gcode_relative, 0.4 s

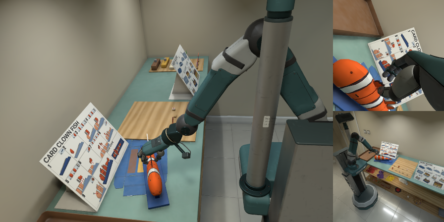R 93 536 983, 30 24 -92, -33 93 13, 23, tips 15 28 124, 23 65 125, 6 66 125. Base. Camera -588 296 1637, 83 19 -52, 17 -98 -9

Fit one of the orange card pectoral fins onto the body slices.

G91 G1 X41.1 Y-65.1 Z15.9 A-4.5 B6.3 C-12.4 S22.9
